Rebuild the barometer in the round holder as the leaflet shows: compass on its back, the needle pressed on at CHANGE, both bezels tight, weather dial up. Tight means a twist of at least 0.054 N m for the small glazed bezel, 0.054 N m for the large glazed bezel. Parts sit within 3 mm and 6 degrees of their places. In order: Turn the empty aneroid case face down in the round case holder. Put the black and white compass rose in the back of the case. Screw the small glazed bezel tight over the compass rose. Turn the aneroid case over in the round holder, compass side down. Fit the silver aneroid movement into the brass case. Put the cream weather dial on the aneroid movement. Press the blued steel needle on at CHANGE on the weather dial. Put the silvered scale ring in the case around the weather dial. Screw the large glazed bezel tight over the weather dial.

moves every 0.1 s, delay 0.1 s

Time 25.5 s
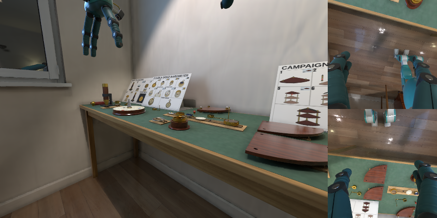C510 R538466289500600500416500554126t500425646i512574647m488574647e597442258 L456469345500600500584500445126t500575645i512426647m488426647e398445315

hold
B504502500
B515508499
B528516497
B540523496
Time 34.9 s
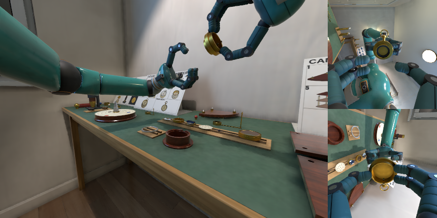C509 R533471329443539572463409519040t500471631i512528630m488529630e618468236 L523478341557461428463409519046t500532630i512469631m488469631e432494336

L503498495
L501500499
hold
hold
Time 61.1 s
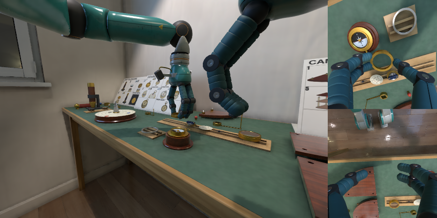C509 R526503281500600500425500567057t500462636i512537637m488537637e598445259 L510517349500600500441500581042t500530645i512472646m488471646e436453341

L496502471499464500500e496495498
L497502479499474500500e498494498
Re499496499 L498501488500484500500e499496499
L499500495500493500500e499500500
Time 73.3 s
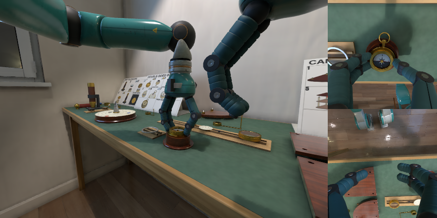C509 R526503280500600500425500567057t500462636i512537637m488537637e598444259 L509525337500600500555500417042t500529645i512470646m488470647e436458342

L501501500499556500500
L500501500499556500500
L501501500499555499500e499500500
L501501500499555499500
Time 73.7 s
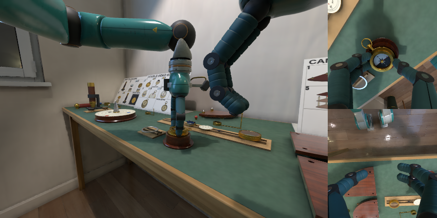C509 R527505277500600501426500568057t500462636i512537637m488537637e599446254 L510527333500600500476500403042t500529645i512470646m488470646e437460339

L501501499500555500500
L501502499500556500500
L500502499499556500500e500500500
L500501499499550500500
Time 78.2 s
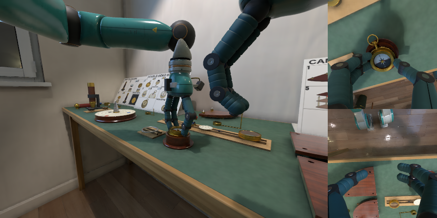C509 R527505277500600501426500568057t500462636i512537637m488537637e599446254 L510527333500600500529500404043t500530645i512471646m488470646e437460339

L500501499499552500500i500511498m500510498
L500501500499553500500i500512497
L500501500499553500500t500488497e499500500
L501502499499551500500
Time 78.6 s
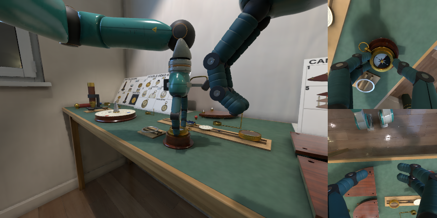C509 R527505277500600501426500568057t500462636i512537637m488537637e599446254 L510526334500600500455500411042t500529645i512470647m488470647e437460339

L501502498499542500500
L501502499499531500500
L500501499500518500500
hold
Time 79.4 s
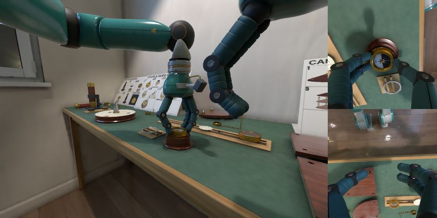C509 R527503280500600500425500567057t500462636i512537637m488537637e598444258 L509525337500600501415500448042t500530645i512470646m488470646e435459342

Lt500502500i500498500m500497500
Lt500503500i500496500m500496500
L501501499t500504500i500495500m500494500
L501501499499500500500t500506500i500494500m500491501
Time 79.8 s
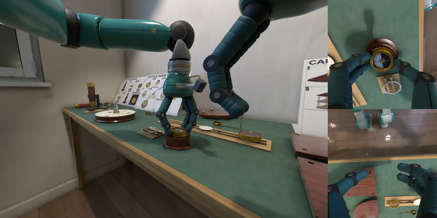C509 R527503280500600500425500567057t500462636i512537637m488537637e598444258 L508525337500600501415500448048t500533645i512467647m488469646e435459342

Lm500490501
Lm500490501
hold
Lt500501500m500493501
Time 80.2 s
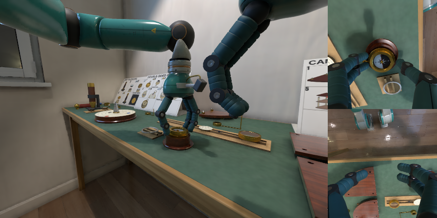C509 R527503281500600501425500567057t500462636i512537637m488537637e598444259 L509525337500600500414500448058t500538645i512463647m488462646e435459342

L500495500
L501488500
L501483501m500498500
L500483501m500503500
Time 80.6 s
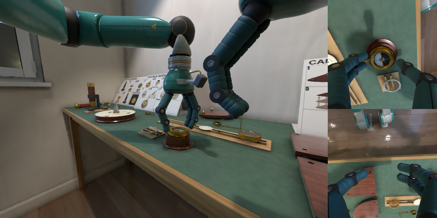C509 R527503280500600500425500567057t500462636i512537637m488537637e598444258 L509521337500600500414500448061t500538645i512463647m488458647e435457342

L500489500m500505499
L500495500
hold
Lm500501500
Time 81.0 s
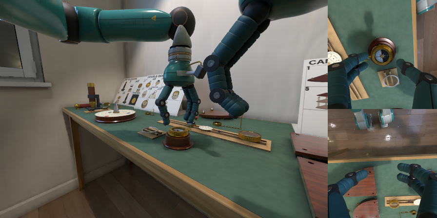C509 R527503281500600500425500567057t500462636i512537637m488537637e598444259 L509518337500600500415500448059t500538645i512463647m488462646e435456341

hold
Lt500506502i500494502m500495502
Lt500515503i500483503m500485503
Lt500529501i500471501m500472501
Lt500528499i500471498m500471499
Lt500521497m500481498
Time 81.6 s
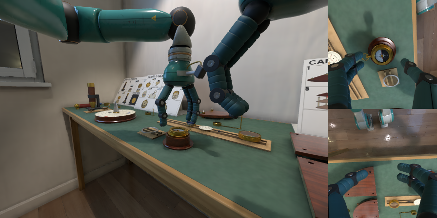C509 R527503280500600500425500567057t500462636i512537637m488537637e598444258 L509518337500600500415500448101t500559648i512441649m488442649e435456341

Li500490498m500489498
Lt500505499
hold
Li500499500
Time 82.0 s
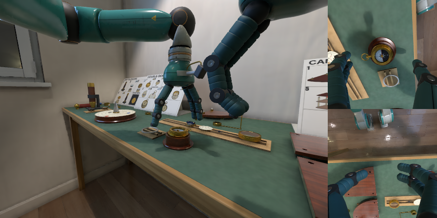C509 R527503280500600500425500567057t500462636i512537637m488537637e598444258 L509518337500600500415500448126t500575646i512426647m488426647e435456341

Rt500498502i500502502m500502502
Rt500488507i500511507m500511507
Rt500475510i500525510m500525510
Rt500472508i500531507m500531507
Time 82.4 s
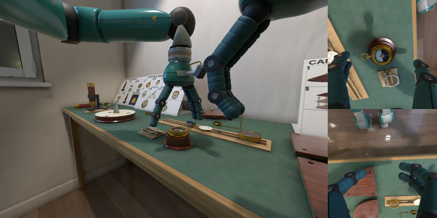C509 R527503280500600500425500567081t500450643i512549644m488549644e598444258 L509518337500600500415500448126t500575646i512426647m488426647e435456341

Rt500477503i500521504m500521504
hold
Rt500493499i500506500m500506500
Rt500496499
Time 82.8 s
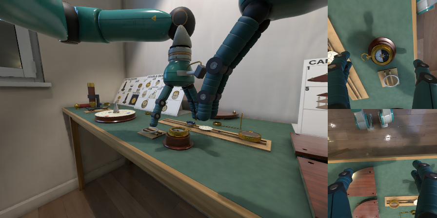C509 R527503280500600500425500567126t500427646i512571647m488571647e598444258 L509518337500600500415500448126t500575646i512426647m488426647e435456341

hold
Rt500502500i500498500m500498500 Lt500497500i500503500m500503500
R498500506t500512500i500489500m500489500 L495497501500496500500t500489500i500511500m500511500
R496501514t500513500i500488500m500488500 L489493503500490500500t500489500i500512500m500511500
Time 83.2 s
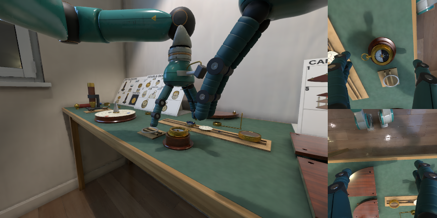C509 R526503281500600501425499567124t500429646i512570647m488570647e598444259 L508517337500600500416500446124t500571646i512430647m488431647e434456341

R492501526t500511499i500490499m500490499 L478486507500481500500t500490499i500510499m500510499
R488502538t500507499i500490499m500490499 L468479510500471500500t500493499i500510499m500510499
R485503546t500505500i500489500m500489500 L461475511500465500500t500494500i500511500m500511500e462483483
R484505548t500505500i500488500m500488500 L458474512500463500500t500494500i500512500m500512500e462484480
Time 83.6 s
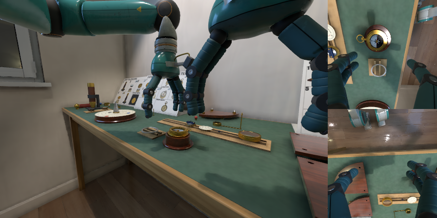C509 R521504296500600500425500567097t500441645i512555647m488555647e590447265 L495509340500600500443500418098t500559646i512445646m488445646e421451336

R485508548t500506500i500488500m500488500 L458476512500462500500t500494500i500512499m500512499e462487478
R485511548t500507500i500489500m500489500 L458478512500461500500t500493500i500512495m500512495
R486515548t500508500i500488500m500488500 L457482512500461501500t500492500i500512489m500512489
R486518547t500509500i500495500m500495500 L458485513500462501500t500491500i500506493m500506493
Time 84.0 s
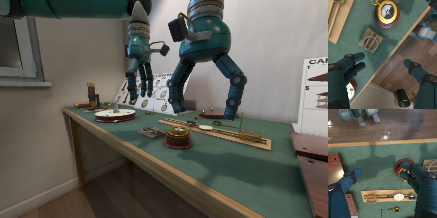C509 R516510314500600500426500568076t500449645i512542647m488542647e577453269 L479501342500600500496500400074t500552646i512461642m488461642e407448324

R486519544t500509500i500495500m500495500e462512514 L458489513500462501500t500491496i500504493m500504493
R487520542t500509500 L458493512500462500500t500491492i500503494m500503494
R489516533501501500500t500498500i500498500m500498500 L458496512500463500500t500491489i500503495m500503495
R493512522t500506500i500492499m500492499 L461496512500465500500t500495493
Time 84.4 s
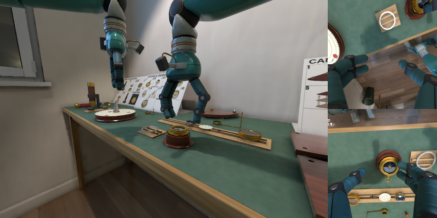C509 R511518331500600499427500568062t500458645i512537647m488537647e560459274 L461498348501600500550500413056t500539638i512466633m488466633e395447314

R497506512501500500500t500504500i500499500m500499500 L471497508500472501500t500496495
Rt500511499i500494499m500494499 L481498505500482501500t500497496
Rt500502500i500503500m500503500 L491499503500491500500t500498501i500502500m500502500
L497500501500497500500t500502502i500500501m500500501
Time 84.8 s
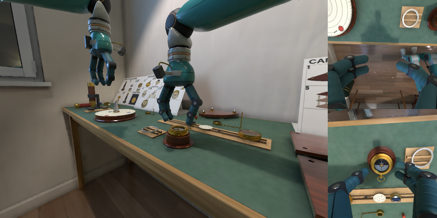C509 R511519334500600500427500568051t500465645i512533646m488533646e557460275 L452497350500600500573500432051t500535633i512467632m488467632e391447309

Lt500500499i500500501m500500501
Lt500499497i500499500m500499500
hold
R500503500500502500500
R501507499500505500500
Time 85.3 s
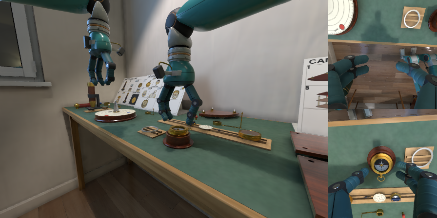C509 R511520334500600500427500569057t500462645i512536646m488536646e557461275 L451497350500600500574500432051t500534632i512466633m488466633e391447309

R501512498500506500500
R501514498500505500500
R501512499500503500500
R500508500
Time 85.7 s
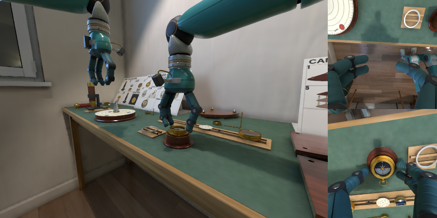C509 R511525333500600500433500574057t500462645i512536646m488536646e558463275 L451497350500600500574500432051t500534632i512466633m488466633e391447309

R500504500
R500502500
hold
hold
Rt500503500i500498500m500498500
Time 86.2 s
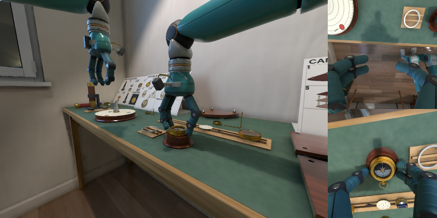C509 R511526333500600500433500574057t500462645i512536646m488536646e558464275 L451497350500600500574500432051t500534632i512466633m488466633e391447309

Rt500505500i500495500m500495500
Rt500505500
Rt500505500i500495500m500495500
Rt500505500i500495500m500495500
Rt500505500i500495500m500495500
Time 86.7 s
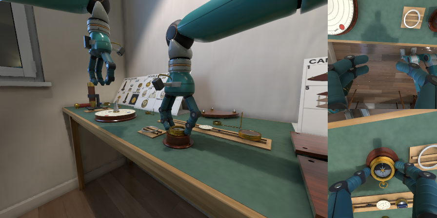C509 R511526333500600500433500574046t500468646i512531646m488531646e558464275 L451497350500600500574500432051t500534632i512466633m488466633e391447309

Rt500500499i500495500m500495500
Rt500503499i500498500m500498500
Rt500513497i500492498m500492498
Rt500523493i500486496m500486496
Rt500525492i500482495m500482495
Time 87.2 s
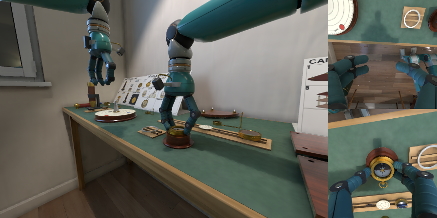C509 R511526333500600500433500574042t500470645i512529647m488529647e558464275 L451497350500600500574500432051t500534632i512466633m488466633e391447309

Ri500480494m500480494
hold
hold
R500494500 L506498500497501496500
R501487500 L513496500492501491500
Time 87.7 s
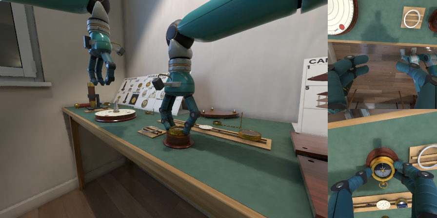C509 R511526333500600500433500574041t500471645i512529647m488530647e558464275 L452497350501600500573499432051t500534632i512466633m488466633e391447309

R501478500501501500500 L524494501485502484500
R502470500503500502500e509481497 L533492500480503478500
R508462499509499507500e533477491 L539491500476504474500
R515458496516498512500e556479484 L542490500475504472500
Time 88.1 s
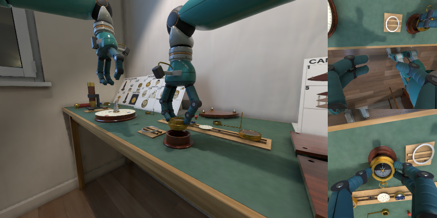C509 R512515333498600504433496574041t500471645i512529647m488530647e565456273 L464493350526593476566464434051t500534632i512466633m488466633e396448315

R520457494521498516500e569485476 L544490500475504471500
R522460494523498517500 L544491499474504471500
R522460494524497518500 L544491499474504471500
R521461493524497518500 L544492499474503471500e528518524
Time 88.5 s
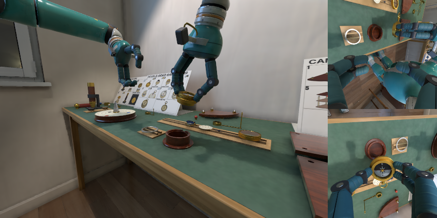C509 R519497332475590535436458564041t500471645i512529647m488530647e593453260 L483489349556559442537420453051t500534632i512466633m488466633e406453325

R521462493524497518500 L545492498474503471500e531522524
R521462494524497518500 L546491497474503471500e534528524
R520464495524497518500 L546492497474504471500e539534522
R519467495522498516500 L545491496475504471500
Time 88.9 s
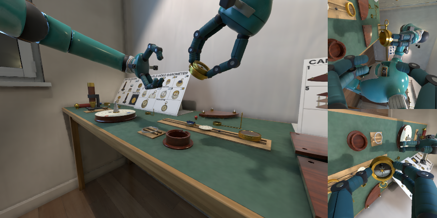C509 R528480329453563562449423539041t500471645i512529647m488530647e613460243 L503484348567506426496401488051t500534632i512466633m488466633e422465335

R514475496517498512500 L544489491478503475500
R508484498511498508500 L541488486482502480500
R503491499505499504500 L529488484489501488500
R501497500 L516492486
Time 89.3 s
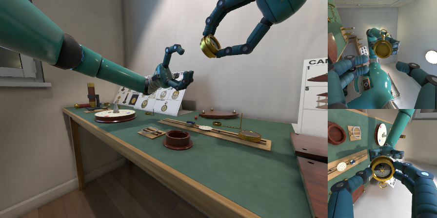C509 R531468332442539571461410518041t500471645i512529647m488530647e618464240 L519477347559463428463409517051t500534632i512466633m488466633e433476342

L506495492
hold
hold
L504498495499500500500
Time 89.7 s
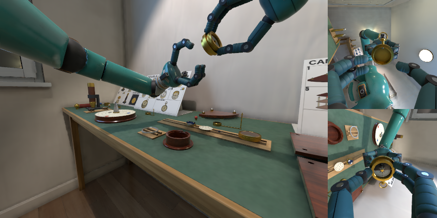C509 R532468332442539571462409518041t500471645i512529647m488530647e618464240 L522475344558461429462409519051t500534632i512466633m488466633e432476342

L507495490e500495501
L510492486498501499500e502494501
L511491485
L509493488499500500500
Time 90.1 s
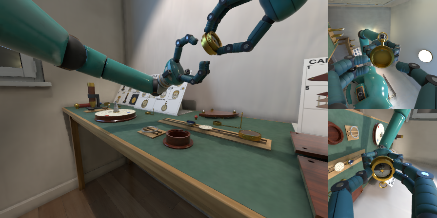C509 R533470328443539572462409519041t500471645i512529647m488530647e618466235 L527474336556459429461410522051t500534632i512466633m488466633e435475339

L506496493
hold
L501499499
hold
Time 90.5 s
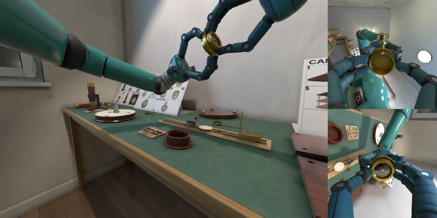C509 R533470328443539572462409519041t500471645i512529647m488530647e618466235 L529472333557458429462410522051t500534632i512466633m488466633e434475339

hold
Lt500496498i500504498m500504498
Lt500495498i500505498m500505498
hold
Lt500498500i500501500m500502500
Lt500492498i500505499m500507498
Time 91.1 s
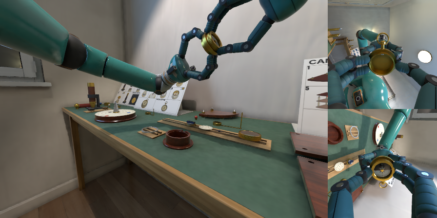C509 R533470328443539572462409519041t500471645i512529647m488530647e618466235 L529472333557458429462410522048t500533631i512470631m488467632e434475339

Lt500486495i500509497m500512496
Lt500485495i500510497m500512496
Lt500485493i500512495m500512495
Lt500484492
Lm500511496
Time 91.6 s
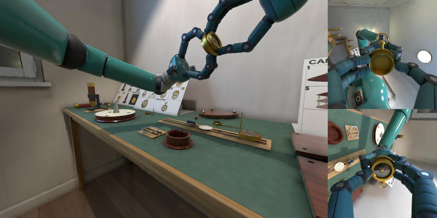C509 R533470328442539572462409519041t500471645i512529647m488529647e619466235 L529472333557458429461410522045t500532631i512471630m488471630e434475339

hold
hold
L499501500
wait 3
R501499500 L500501501500500500500
Lt500485493i500513496m500512496
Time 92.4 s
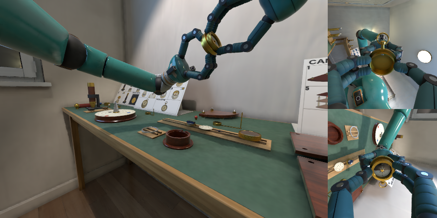C509 R533470328442539572462409519040t500471645i512528646m488528646e618466235 L529473333557458429461410522041t500530629i512472630m488472630e434475339

Lm500512497
L499500500
Rt500517495i500486496m500485496
Rt500506499i500495499m500495499 Lt500488495i500510497m500509497
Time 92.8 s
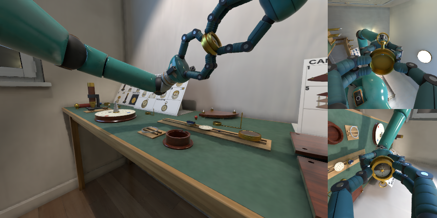C509 R533470328442539572462409519040t500471645i512528646m488529646e618466235 L529473333557458429462410522040t500530630i512472631m488472631e434475339

Rt500499500i500501500m500501500 Lt500489496i500509497
Rt500498500i500502500m500502500
Rt500497500i500503500m500503500
Rt500497500i500504500m500504500
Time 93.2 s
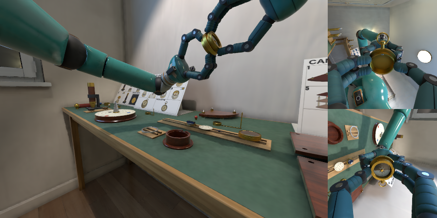C509 R533470328443539572462409519045t500468645i512530646m488531647e618466235 L529473333557458429461410522040t500530630i512472631m488472631e434475339

Rt500491500i500510500m500509500
hold
Ri500506500
Rt500498500
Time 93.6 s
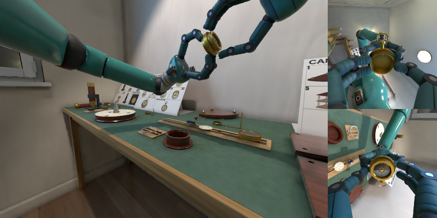C509 R533470328443539572462409519062t500460645i512539646m488539647e619466235 L529473333557458429461410522040t500529630i512472631m488472631e434475339

R500500499
R503498495
R508495490
R513493481499500499500
R515495472495500497500
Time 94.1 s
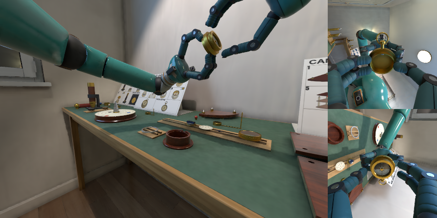C509 R535469325443539572462409519062t500460645i512539646m488539647e621465231 L529473333557458429461410522040t500529630i512472631m488472631e434475339

R507507466488500491500e506479483 L499502500503500503500
R497520463482500485500e499473496 L497505500507499508500
R490528464479500483500 L494509500512498514500t500489495i500510496
R487531465477500482500 L492512500517498519500t500490495m500508497
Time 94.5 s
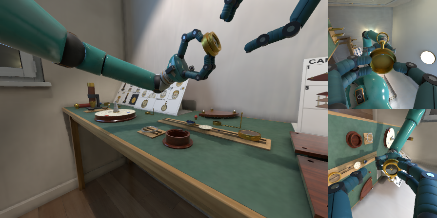C509 R537473310451560563449422536063t500460645i512539646m488539647e621455228 L528474333560468427469406515040t500529630i512472631m488472631e431471339

R487533466476501481500 L491515501520497522500
R487532466477501481500 L491516501521497523500t500489495m500509497
R487532467477500482500e474482531 L491517500522497523500t500490495m500508497
R486533467477500482500e470483533 L491517500522497524500t500489495m500509497
